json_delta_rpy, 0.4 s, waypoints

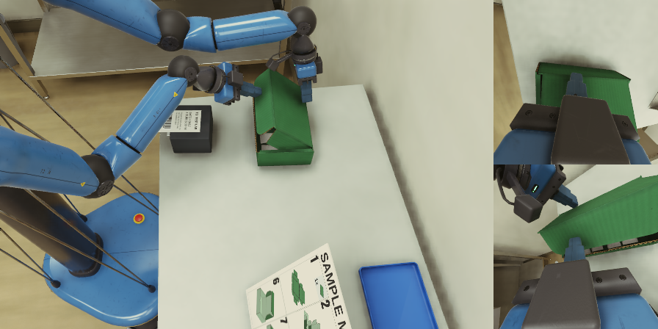R 573 152 1022, 79 17 -59, -4 -94 -32, 0. L 722 158 979, 15 -26 -95, -4 -96 26, 0. Base. Camera 482 -560 1827, 5 51 -86, 100 -9 0

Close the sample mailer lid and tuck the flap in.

{"right": {"position": {"x": 2.4, "y": 0.1, "z": -5.4}, "rotation": {"roll": -0.7, "pitch": 0.1, "yaw": 0.0}}, "left": {"position": {"x": -1.9, "y": 0.0, "z": -0.1}, "rotation": {"roll": -0.1, "pitch": 0.0, "yaw": 0.5}}}
